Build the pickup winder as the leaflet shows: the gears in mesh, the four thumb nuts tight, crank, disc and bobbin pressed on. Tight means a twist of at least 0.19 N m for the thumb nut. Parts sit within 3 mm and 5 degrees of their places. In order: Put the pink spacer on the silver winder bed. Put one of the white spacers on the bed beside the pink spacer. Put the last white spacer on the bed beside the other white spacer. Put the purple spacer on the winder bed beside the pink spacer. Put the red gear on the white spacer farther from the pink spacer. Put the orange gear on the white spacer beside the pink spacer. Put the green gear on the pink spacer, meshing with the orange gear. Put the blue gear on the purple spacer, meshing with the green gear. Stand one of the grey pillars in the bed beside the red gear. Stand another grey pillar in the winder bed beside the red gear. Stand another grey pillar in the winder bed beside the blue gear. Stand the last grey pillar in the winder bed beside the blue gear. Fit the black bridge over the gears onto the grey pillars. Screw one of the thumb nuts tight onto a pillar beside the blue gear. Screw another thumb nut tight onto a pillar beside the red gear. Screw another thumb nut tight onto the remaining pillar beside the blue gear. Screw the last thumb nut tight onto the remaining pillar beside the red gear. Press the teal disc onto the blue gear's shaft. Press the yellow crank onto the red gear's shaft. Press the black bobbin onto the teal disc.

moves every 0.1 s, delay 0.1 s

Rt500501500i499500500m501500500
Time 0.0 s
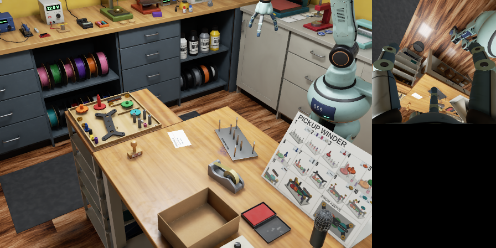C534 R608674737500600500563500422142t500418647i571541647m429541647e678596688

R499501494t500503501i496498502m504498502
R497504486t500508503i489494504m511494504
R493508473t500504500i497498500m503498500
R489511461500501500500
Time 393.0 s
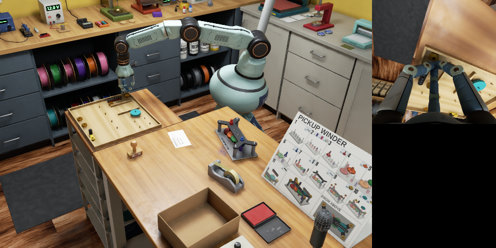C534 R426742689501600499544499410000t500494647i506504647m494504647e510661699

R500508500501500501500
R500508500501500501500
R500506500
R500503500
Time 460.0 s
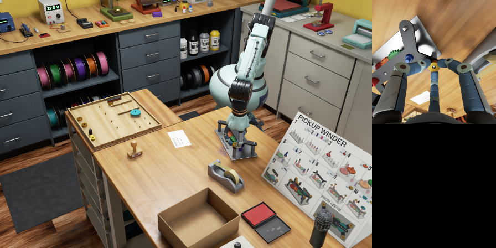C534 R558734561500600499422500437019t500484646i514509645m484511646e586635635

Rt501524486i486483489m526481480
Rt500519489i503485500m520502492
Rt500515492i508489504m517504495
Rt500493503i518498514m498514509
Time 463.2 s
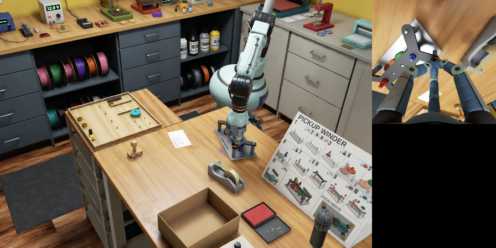C534 R558730561500600499418499443000t500494647i507504647m494504648e586633637

Rt500513493i486492490m516490490
Rt500515491i483490488m519488487
Rm519488487
Rt500510494i488493491m514491490
Rt500496498i500500497m500499496
Rt500488499i512506500m487506499
Rt500483500i514508501m485508500
Rt500485501
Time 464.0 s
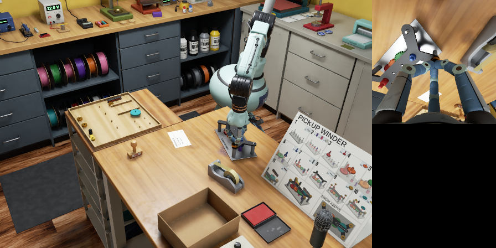C534 R558730561500600499418499443003t500491645i509505645m492505645e586633637

hold
hold
hold
hold
R500500500500489500500
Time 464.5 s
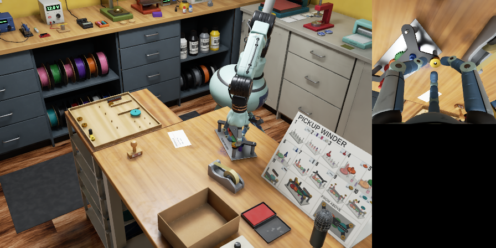C534 R558730561500600499418499443032t500476646i521512647m479512647e586633637

R500500499500477500500
R500500499500464500500
R500500500500454500500
R500500500500449501500
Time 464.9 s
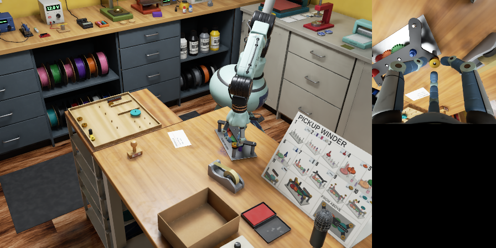C534 R558730561500600499447499415032t500476646i521512647m479512647e586633637

R500500500500448501500
R500500500501448501500
R500499501501449500500
R500500501500449500500
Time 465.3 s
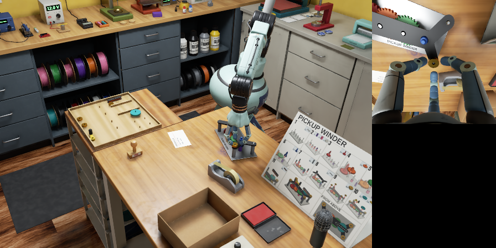C534 R558730561499600499513499401032t500476646i521512647m479512647e586633637

R500500501500448500500
R500500500500448501500
R500500499500450501500
R500500499500459500500
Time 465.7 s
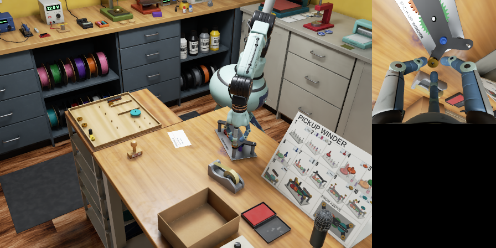C534 R558730561499600499584500445032t500476646i521512647m479512647e586633637

R500500500500470500500
R498503500500485500500
R497507499500495500500
R498508499
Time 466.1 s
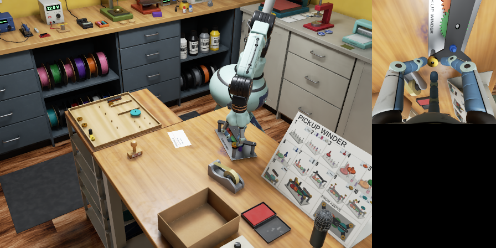C534 R558731561500600499598500479032t500476646i521512647m479512647e586633637

R499507500
R500505500
R500504500
R501503500
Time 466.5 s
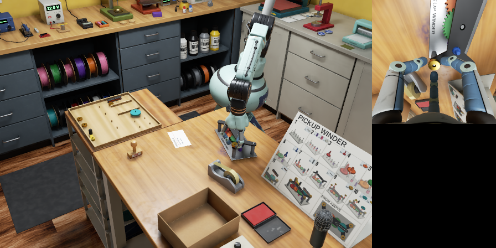C534 R557734561500600499598500480032t500476646i521512647m479512647e585635635

hold
R500500500
hold
Rt500505500i495497500m505497500
hold
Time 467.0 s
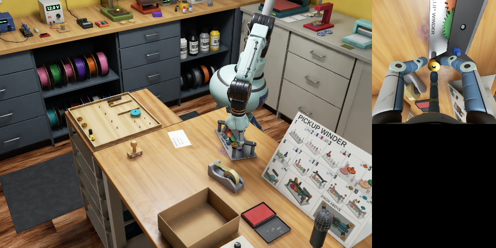C534 R557734561500600499598500480030t500477647i520512647m480512647e585635635

Rt500505500i495497500m505497500
Rt500505500i496498499m504498499
Rt500503498i495497497m505497497
Rt500506497i490495495m510494495
Rt500509495i487493493m513492493
Ri488493494
hold
Ri488494494
hold
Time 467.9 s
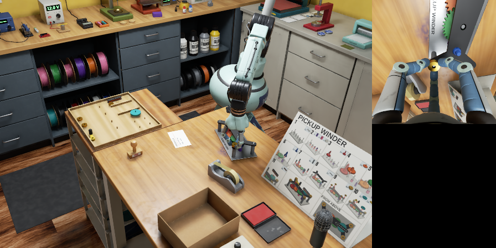C534 R557735561500600499598500480021t500482646i516509646m484509646e585635635

R500499500500503500500
R500499500500515500500
R500499500500527500500
R500499501500533500500t500507496i488496494m510492494
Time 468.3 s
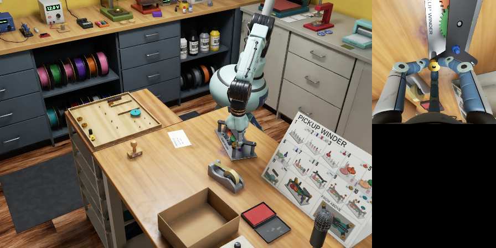C534 R557735561500600499591500460021t500482646i517507646m485511646e585635635

R500499501500533500500t500507497m509490494
R500499501500521500500
R500499500t500508497i486499494m509487493
Rt500509496i484499493m510485492
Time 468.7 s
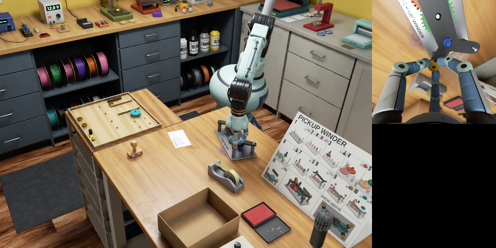C534 R557735561499600499575500433020t500482646i517506646m486512646e585635635

Rt500510496i482498493m511484492
Rt500511495i482498492m512484491
Ri482498492m512484491
Ri482499492
R500499501
Ri481499492m511483491
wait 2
R499499500500515500500
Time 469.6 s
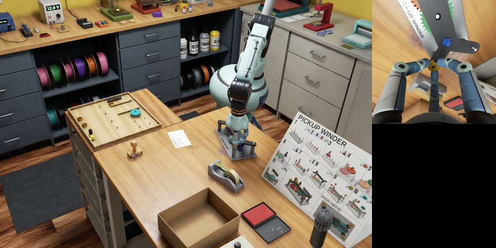C534 R557734561500600499575500434020t500482646i515508646m485510646e585635635

R499499500500530500500
R500499501500536500500
R499499501500533500500i481500492m511482491
R499499501500521500500
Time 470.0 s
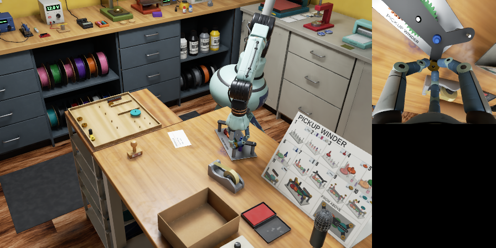C534 R557734561499600500538500407020t500482646i514509646m484509646e585635635

Ri483496491
R499500501500502500500
hold
R499501501500503500500
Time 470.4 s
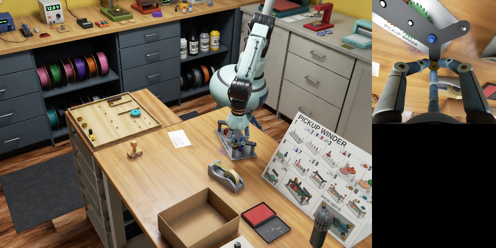C534 R557734561499600499532500405020t500482645i515510646m483508646e585635636

R500501501500515500500i483496492m514486491
R500500501500528500500
R500501501500534499500
R499502500500533499500t500505498i484497493m513494494
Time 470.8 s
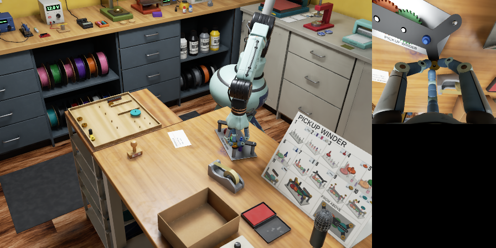C534 R557733561499600499505499400013t500488643i512509645m484503645e585635636

R500504501500521500500i491493495m512499495
Rt500503499i489494494m513497494
Rt500504498i488494493m513496493
Rt500505498i487493493m514495493
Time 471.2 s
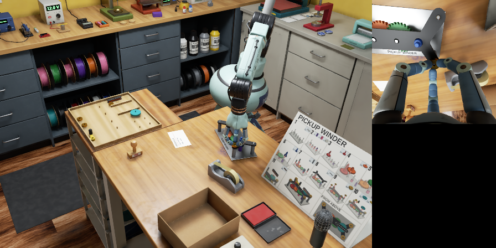C534 R557733561499600499480498402012t500488643i514507645m486505645e585634636

R500505501501503500500
R500505501501515499500
R500505501500527499500
R501505500500533500500
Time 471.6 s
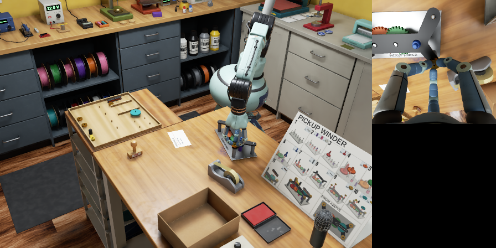C534 R557733561500600499465499406012t500488643i515505645m487507645e585634636

R501505500500533500500
R501505500500521499500
hold
hold
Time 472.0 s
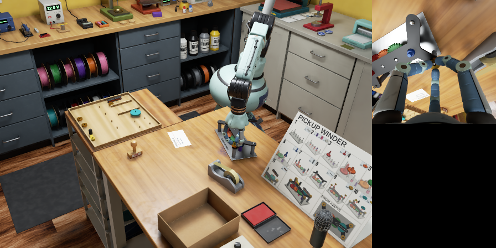C534 R557733561500600498434499425013t500488643i517502645m489510645e585634636

Ri484498493
Rt500500499i489500495m505493495
Rt500493502i498506500m496498500
Rt500488503i505510502m490502502
Rt500487504i507511502m489503502
R500504501t500488503i508510502m489503503
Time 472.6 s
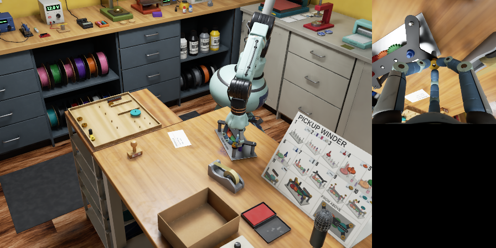C534 R557734561500600499433499426027t500478646i519509646m482511646e585635636

Rt500496501i504505501
Rt500501500i500501500m499501500
Rt500502500m501500500
hold
hold
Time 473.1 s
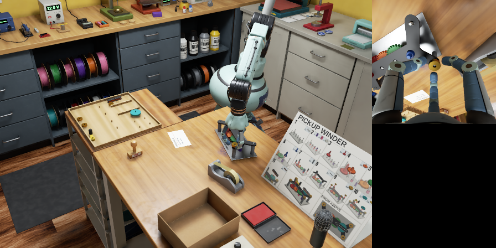C534 R557734561500600499433499425034t500475647i522513646m478513647e585635636

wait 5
R500501500502500499500
R500501500504500497500
R499501499505500496500
R499500499504500496500
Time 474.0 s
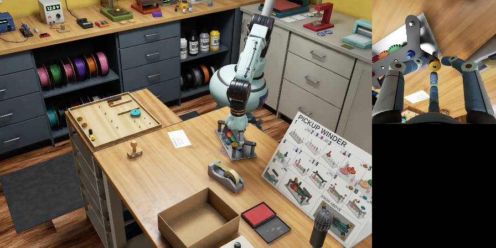C534 R557734561503600502433504425034t500475647i522513646m478513647e583638634

hold
R500500501501500499500
hold
hold
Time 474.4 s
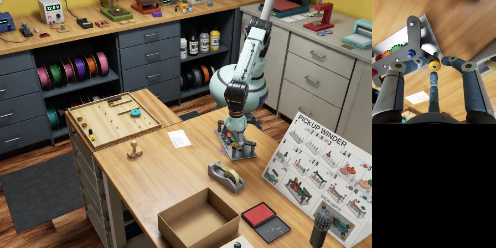C534 R557734561506600506434508426034t500475647i522513646m478513647e582639633

R500500499499490499500
R500500499498478499500
R500500500498465498500
R500500500498455498500
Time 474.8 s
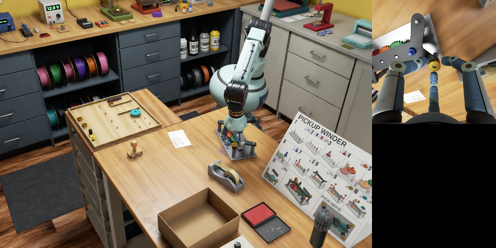C534 R557734561506600505446507416034t500475647i522513646m478513647e582639633

R500500500497451498500
R500500500497450497500
R500500500497451497500
R500500500497450498500
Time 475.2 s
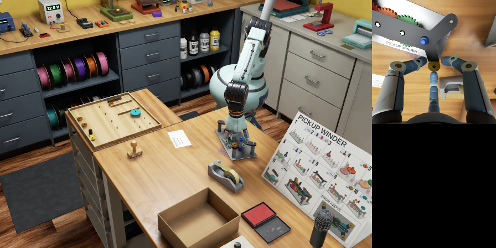C534 R557734561506600505514504401034t500475647i522513646m478513647e582639633

R500500500497450498500
R500500500498450497500
R500500500498450497500
R500500500497450498500
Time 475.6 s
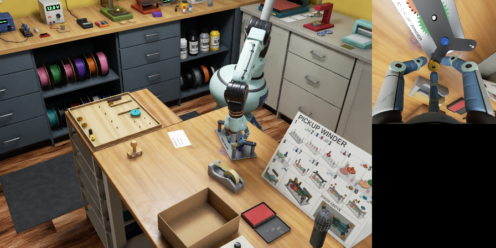C534 R557734561506600506578499437034t500475647i522513646m478513647e582640633

R500500500497450498500
R500500500497452497500
R500500500498460498500
R500500501498471499500
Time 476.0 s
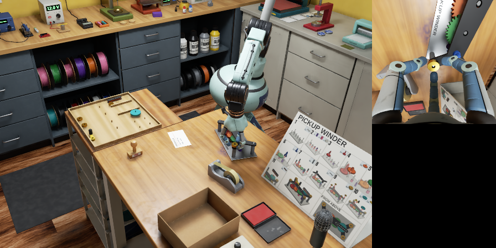C534 R557734561506600505599494513034t500475647i522513646m478513647e582640633

R501501500499485499500
hold
hold
hold
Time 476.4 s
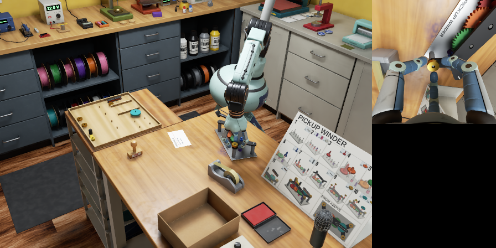C534 R557735561506600506594493532034t500475647i522513646m478513647e583640633

R500500500
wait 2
Rt500506500i496497500m505497500
hold
Rt500506500i496497500m505497500
Rt500501499i496497500m505497499
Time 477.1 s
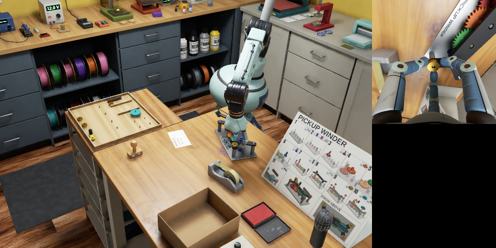C534 R557735561506600505595493532027t500479647i519511647m481511647e583640633

Rt500500499i496498500
Rt500505498i497498499m505497498
Rt500512496i491495495m511494495
Rt500514495i488493493m514492493
hold
Ri488493493m514491492
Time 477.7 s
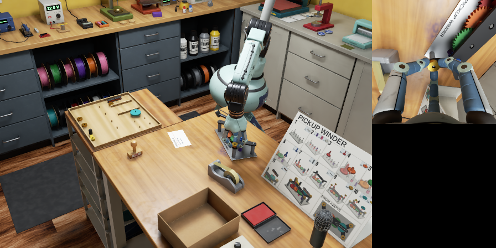C534 R557735561506600505595493532020t500481647i516509646m485509647e582640633

Ri489494494m513491493
Rt500513494i487493493m515490491
Rt500515493i485492491m516489490
R500500501501507500500t500516492i483491490m518488488
R500500501501521501500m518488489
R500500501501524501500
R501499501501514501500m516486489
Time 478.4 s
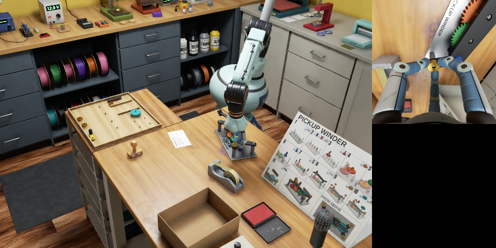C534 R557735561506600505599494514020t500482646i516507646m486511646e582640633

Rt500514493i484495492m514485490
Rt500516493i482495491m515483489
hold
R500500500501508500500i482496491
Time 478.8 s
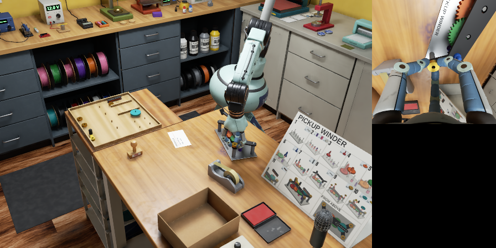C534 R557735561505600505600494507020t500481647i516506645m486511646e583640633

R500500500501522501500m514482489
R500499500501524501500
R500499501501513500500
hold
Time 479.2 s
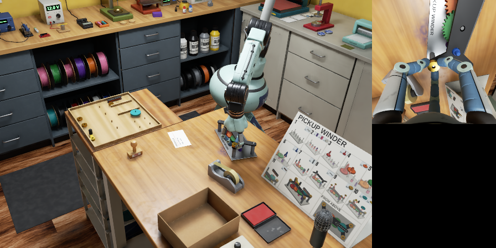C534 R557735561506600505598495481019t500482647i516506645m486511646e582640633

hold
R500500501501514501500i481497491m514481489
R500500501502527502500
R501499501501521501500
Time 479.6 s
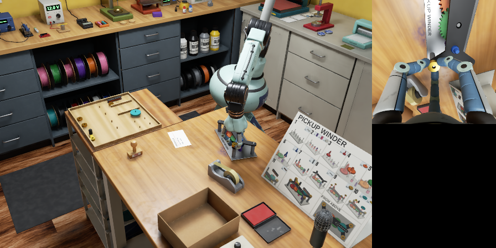C534 R557735561506600505594497467020t500482647i516506645m486511646e582640633

Ri481500491m513479488
hold
Ri482502492m513477487
R499500499501502500500
R499500499501508500500
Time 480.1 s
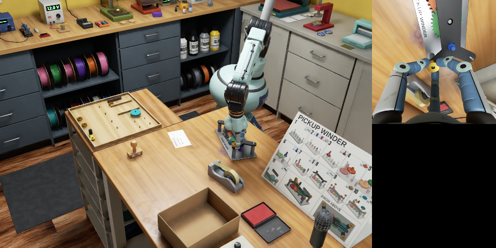C534 R557735561506600505590497456019t500482647i515505645m485512647e582640633

R499500499501512501500t500516492i482503492
R499500500500509501500
Ri481504492m512476488
R499500500i486497493
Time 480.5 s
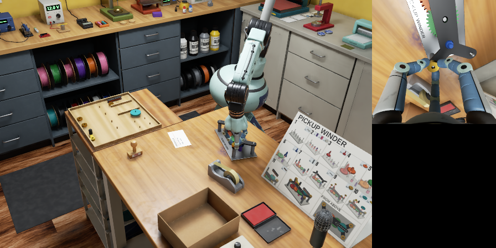C534 R558735561506600505584498446019t500481647i512510645m486512646e583640633

hold
Rt500512494i490496495m512484491
Rt500504499i496499499m503494498
Rt500499500i500501500m499500500
Rt500497500i502502500m496501500
Rt500495500i503503500m495501500
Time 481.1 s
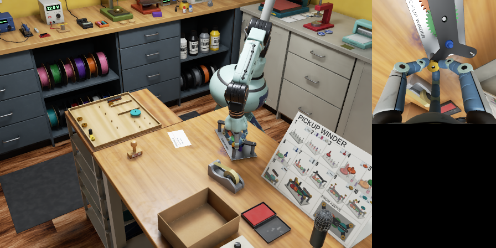C534 R557735561506600505584498446022t500480647i514511645m486514646e583640633

hold
hold
Ri502500500m498499500
Ri503499500m498498500
Rt500500499i504499501m498498500
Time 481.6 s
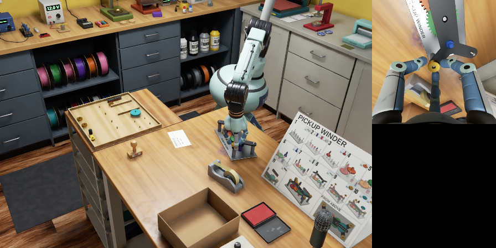C534 R557735561506600505584498446031t500476647i518513645m481513646e583640633

Rm498499500
hold
hold
Ri501500500
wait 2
R500499501499500502500
R501498501497500503500
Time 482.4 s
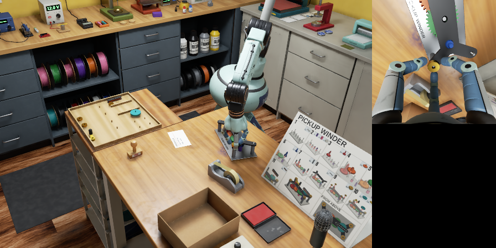C534 R557735561505600505584499446033t500476646i521513646m479513646e583639633

R501498501496500504500
R500499501496500504500
R500499500
hold
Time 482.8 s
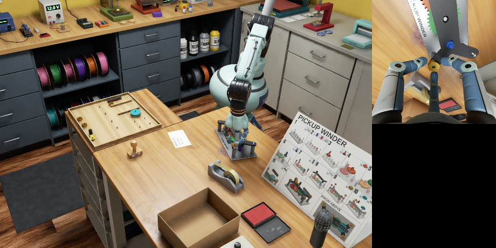C534 R557734561500600500584500445033t500476646i521513646m479513646e585635636

hold
hold
R500500500500490500500
R500500500499478500500
R500500500500466500500
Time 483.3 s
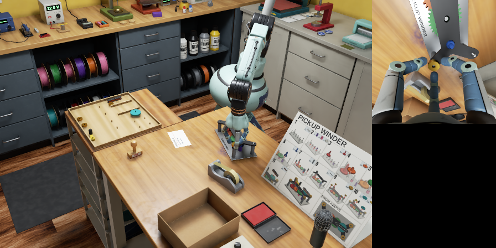C534 R557734561500600500587500451033t500476646i521513646m479513646e585635635

R500500500500456500500
R500500500500451500500
R500500500500450500500
R500500500500450500500
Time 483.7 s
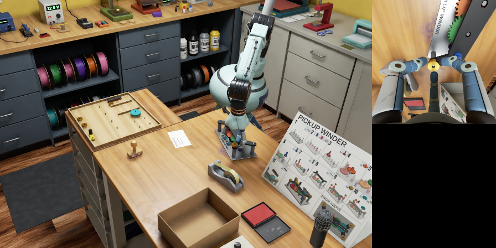C534 R557734561501600499600500509033t500476646i521513646m479513646e585635636

R500500500500452500500
R500500500500461500500
R499500500499472500500
R499502500499484500500
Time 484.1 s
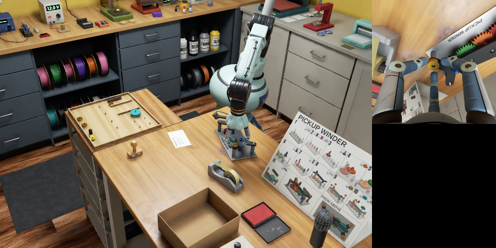C534 R557734561501600500568500573033t500476646i521513646m479513646e585635635

R500503501
hold
hold
hold
